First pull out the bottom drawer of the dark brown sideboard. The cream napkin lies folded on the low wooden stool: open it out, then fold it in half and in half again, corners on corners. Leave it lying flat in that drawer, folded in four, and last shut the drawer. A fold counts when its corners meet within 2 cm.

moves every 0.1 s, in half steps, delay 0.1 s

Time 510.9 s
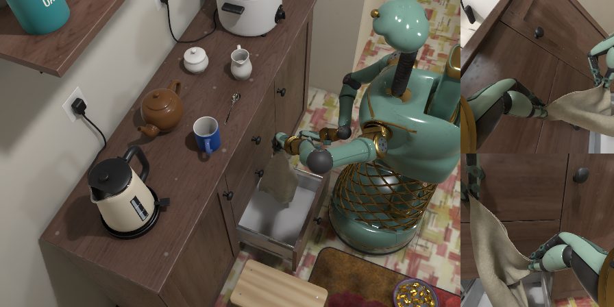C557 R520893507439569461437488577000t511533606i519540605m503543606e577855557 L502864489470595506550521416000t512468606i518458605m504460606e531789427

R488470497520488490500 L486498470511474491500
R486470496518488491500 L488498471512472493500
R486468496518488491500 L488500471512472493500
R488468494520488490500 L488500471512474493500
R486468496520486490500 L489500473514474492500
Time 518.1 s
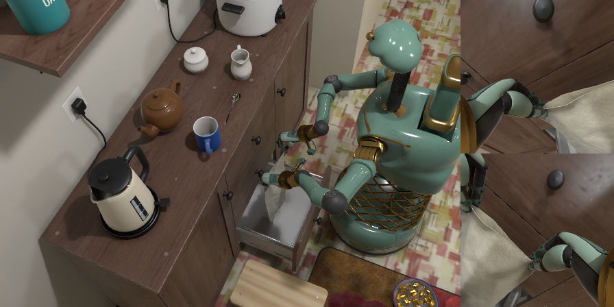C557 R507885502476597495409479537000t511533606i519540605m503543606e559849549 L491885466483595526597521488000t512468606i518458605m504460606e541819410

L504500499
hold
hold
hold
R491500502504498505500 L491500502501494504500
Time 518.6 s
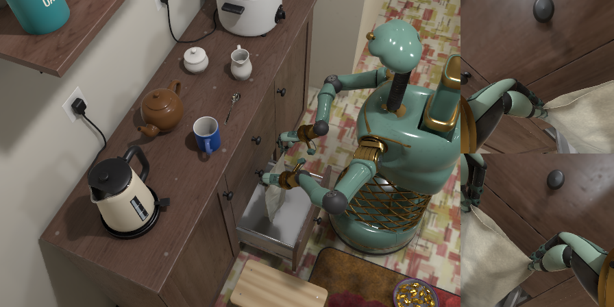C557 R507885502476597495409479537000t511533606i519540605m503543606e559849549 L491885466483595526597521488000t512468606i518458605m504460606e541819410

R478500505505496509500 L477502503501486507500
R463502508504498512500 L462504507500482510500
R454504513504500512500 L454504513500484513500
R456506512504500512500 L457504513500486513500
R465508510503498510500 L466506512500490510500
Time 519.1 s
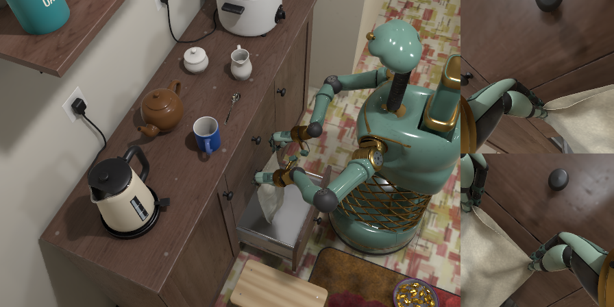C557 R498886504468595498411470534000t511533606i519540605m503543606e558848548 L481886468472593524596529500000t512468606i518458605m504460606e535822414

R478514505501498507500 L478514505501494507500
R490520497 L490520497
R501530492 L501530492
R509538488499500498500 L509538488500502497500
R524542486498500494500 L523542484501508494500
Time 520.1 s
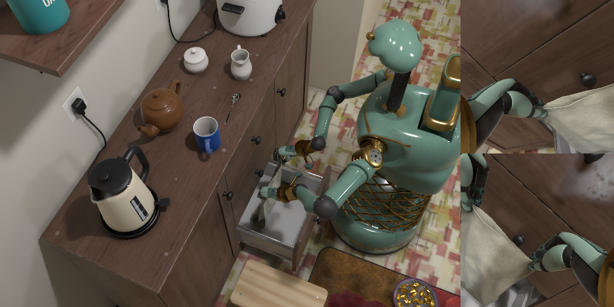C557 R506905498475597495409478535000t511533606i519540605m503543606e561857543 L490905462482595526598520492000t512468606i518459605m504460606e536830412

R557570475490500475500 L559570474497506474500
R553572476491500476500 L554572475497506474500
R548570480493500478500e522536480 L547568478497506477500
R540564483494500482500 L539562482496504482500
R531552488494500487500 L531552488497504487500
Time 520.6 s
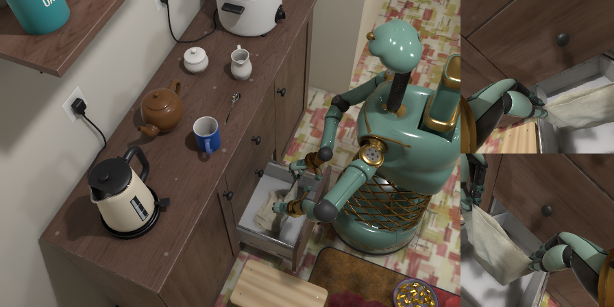C557 R521924491496599487407501536000t511533606i519540605m503543606e566866539 L505924455506597524599498486000t512468606i518458605m504460606e536835412

R524540491495500491500 L524540491499504488500
R516528495498500494500 L515528493
R510518497499500496500 L508518497499500496500
R504508499 L504508499
hold
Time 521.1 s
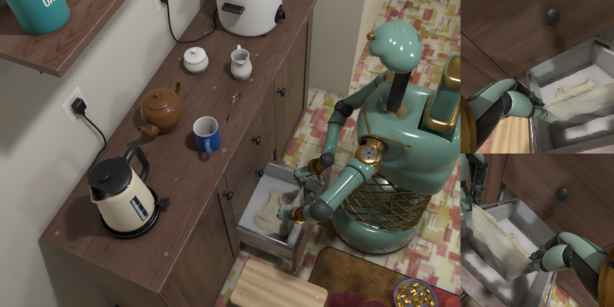C557 R526933489503599485407508536000t511533606i519540605m503543606e569870536 L509933453513596523598490484000t512468606i518458605m504460606e533840415

hold
hold
hold
L500498500
hold
L500498500
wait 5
Re498506501 Le505504493
hold
Re497510502 Le507504492
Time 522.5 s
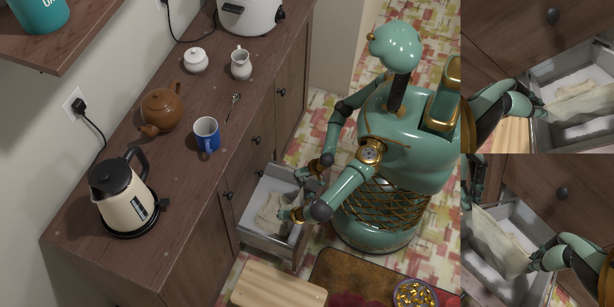C557 R526933489503599485407508536000t511533606i519540605m503543606e569870536 L509933453514596523598490484000t512468606i518458605m504460606e533840415

Re495512504 Le507504492
L500496500
Re495510504 Le510506490
R503498500e494516505 Le511510489
Re492518506 Le511512489
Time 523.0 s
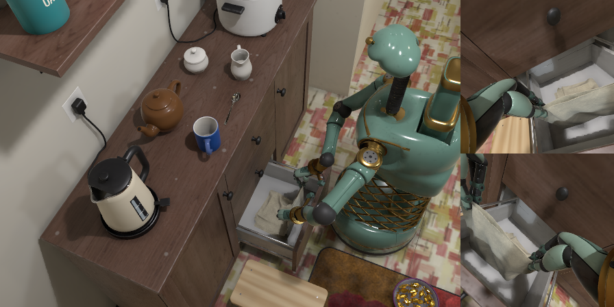C557 R526933489503599485407508536000t511533606i519540605m503543606e568873537 L509933452513597522598490484000t512468606i518458605m504460606e535841412

Re494514505 Le513510490
Re494516505 Le513510490
Re492516503 L503498500e509508493
Re492518503 Le505506496
Re494518502 L501498502e501502502
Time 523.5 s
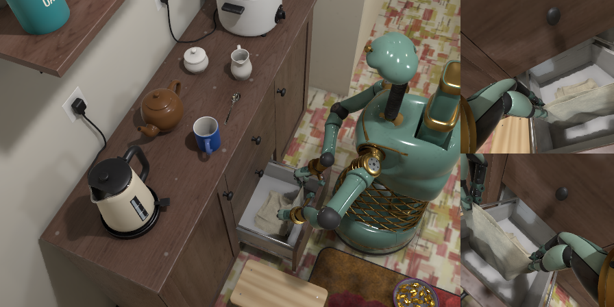C557 R526933489503599485407508536000t511533606i519540605m503543606e566878539 L509933453513596523598490484000t512468606i518458605m504460606e539844409

Re492518503 Le498498504
Re492518503 Le498496507
Re494518502 Le498496507
Re494518502 Le499496508
Re494518502 Le501498507
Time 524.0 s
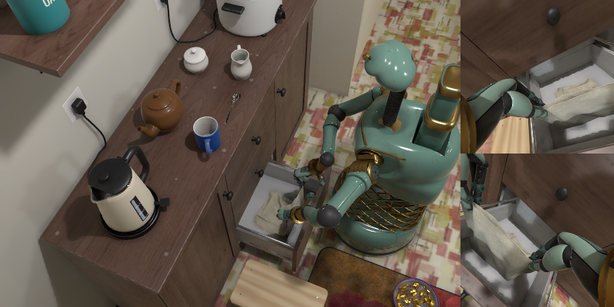C557 R526933488503599485407508536000t511533606i519540605m503543606e564883541 L509933453513597522598490484000t512468606i518458605m504460606e539843410

Re493518501 Le503498508
Re493518501 Le503500508
Re494516499 Le505500506
Re494514499 Le505500506
Re494514499 Le505502506
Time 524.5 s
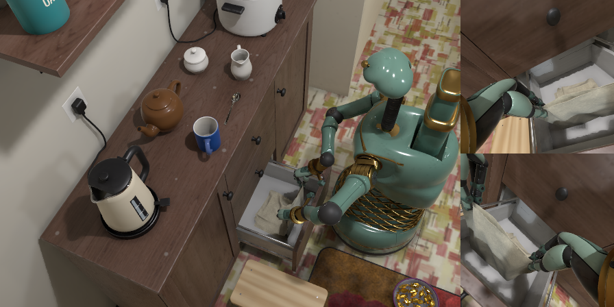C557 R526933489503599485407508536000t511533606i519540605m503543606e562888541 L509932453513597522598490484000t512468606i518458605m504460606e540842413

Re494514499 Le505502506
Re497512500 Le505502506
Re497512500 Le504502505
Re497510500 Le505504503
hold
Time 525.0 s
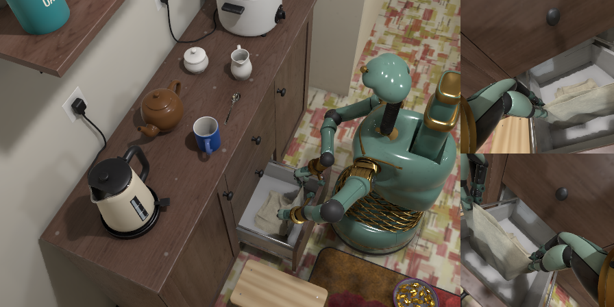C557 R526933488503599485407508536000t511533606i519540605m503543606e561891541 L509933453513597522598490484000t512468606i518458605m504460606e541842414

Re497508500 L502502499e502504503
R500502500 Le502504503
hold
R501500502
hold
hold
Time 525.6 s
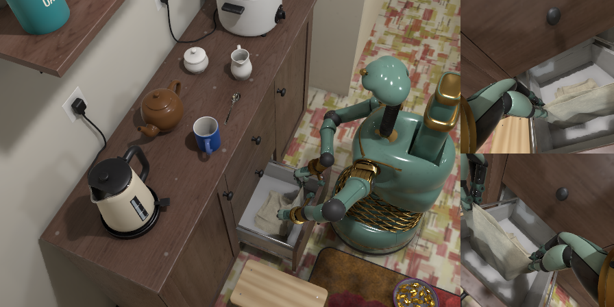C557 R526933488503599485407508536000t511533606i519540605m503543606e561893541 L509933453513597522598490484000t512468606i518458605m504460606e543842415

hold
hold
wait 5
R504512499496500495500 L504510502499500496500
R507524499494500489500 L507524502497502487500
R510536503493500485500 L508536501497502480500
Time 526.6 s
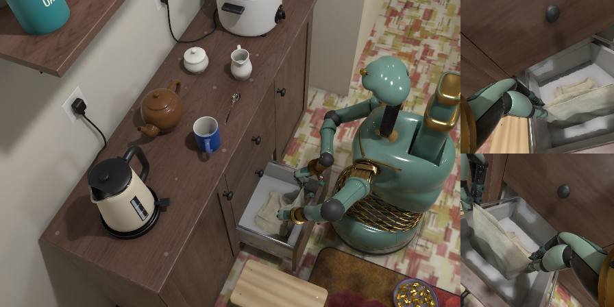C557 R526935488505598483407511536000t511533606i519540605m503543606e561893541 L510935453516596522598487484000t512468606i518458605m504460606e542843415

R510544503494500482500 L510544503496500475500
R507550505494500482500 L508548504495500478500
R501550507494498487500 L502550506496498485500
R495548509497498490500 L495548509497496490500
R490546513499498496500 L489546511498496494500
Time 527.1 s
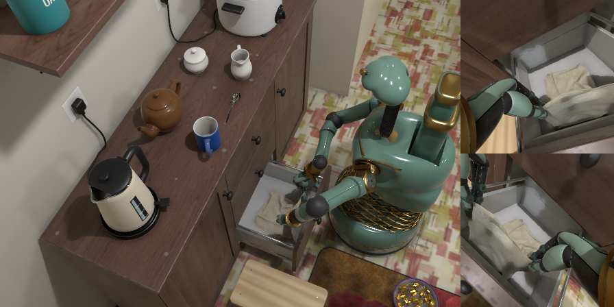C557 R528947489520596478410527534000t511533606i519540605m503543606e563898543 L511947454534592518594469485000t512468606i518459605m504460606e531849422

R484544515502496503500e509518498 L482542516498494501500
R477540516505496506500 L478538517499492508500
R475538517506496508500 L476536519499490511500
R475536517506496511500 L475536517497490510500
R478530515505496509500 L478530515497492510500
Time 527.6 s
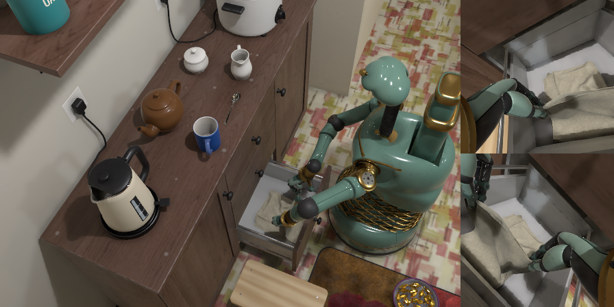C557 R522959494518597482408523532000t511533606i519540605m503543606e565901542 L506959458530594519595471492000t512468606i518459605m504460606e525860427

R483524511503496508500 L483522514499494508500
R488516507 L487514510499496506500
R494510505502500503500 L494510505500496503500
R498506504501500502500
L501500502
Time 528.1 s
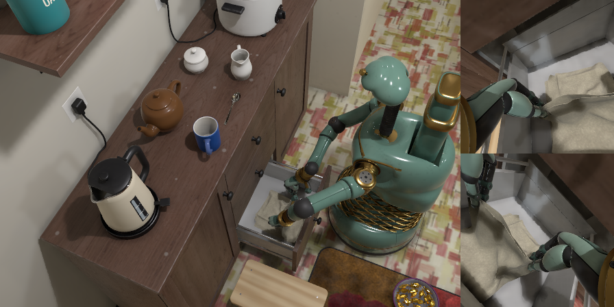C557 R518964496514598485406518530000t511533606i519540605m503543606e565902540 L502964461524595519597476497000t512468606i518459605m504460606e522867430

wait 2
L500500500
R500498500 L500498500
hold
Re500510503 Le500502500
R503498500e497516505 Le502502499
Re495518507 Le503502500
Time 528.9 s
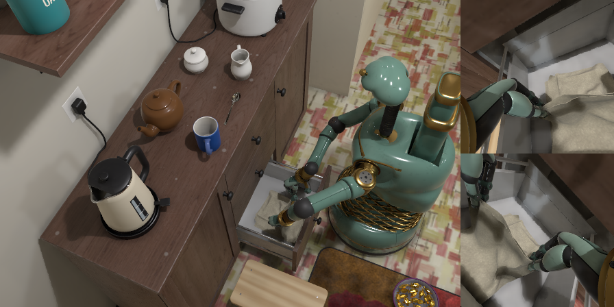C557 R518964496514598485406518530000t511533606i519540605m503543606e565903540 L502964461524595519597476497000t512468606i518459605m504460606e522867430

Re493518508 Le503502500
Re492520506 Le504502502
Re492522506 Le507502502
Re492524506 Le508502504
Re491524507 Le509502505
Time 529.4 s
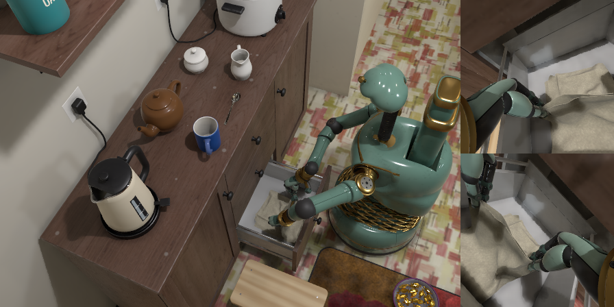C557 R518964496514598485406518530000t511533606i519540605m503543606e564908543 L502964461524595520597476497000t512468606i518459605m504460606e523868430

Re491524505 Le511502507
Re491524505 Le512502509
Re492524503 Le513502510
Re492524503 Le513502510
Re494522502 Le514502512
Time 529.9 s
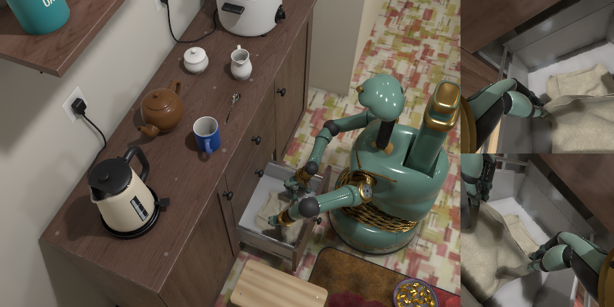C557 R518964496514598485406518530000t511533606i519540605m503543606e561915545 L502964461524595520597476497000t512468606i518459605m504460606e527868431

Re493520501 Le514504512
Re494518499 Le513504510
Re496516498 Le510504510
Re497512500 Le507504509
R501502502e497510500 Le505506506
